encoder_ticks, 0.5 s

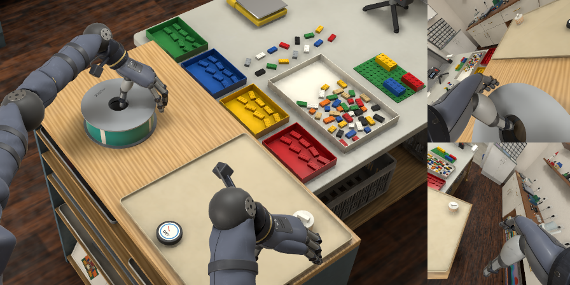R joints 102 13 -74 83 -116 96 -115, 596 4 1167, 0 0 -100, 100 0 0, 96, tips 15 -12 123, 21 106 124, 4 106 125, -13 107 122, -28 104 102. L joints 70 69 -63 27 118 -78 -72, 494 683 933, -1 -8 -100, -91 42 -2, 90, tips 15 6 124, 21 -100 125, 4 -99 126, -13 -99 122, -28 -96 106. Torso joints 681. Camera 250 -602 2218, 22 63 -74, 95 -30 3
3206,2200,1208,2993,732,3141,737,96,15,-12,123,21,106,124,4,106,125,-13,107,122,-28,104,102,2840,2836,1327,2354,3389,1161,1224,90,15,6,124,21,-100,125,4,-99,126,-13,-99,122,-28,-96,106,681

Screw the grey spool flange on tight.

3206,2200,1208,2993,732,3142,737,96,15,-12,123,21,106,124,4,106,125,-13,107,122,-28,104,102,2820,2859,1331,2396,3393,1202,1281,92,15,7,124,21,-101,125,4,-100,125,-12,-100,122,-28,-100,104,681
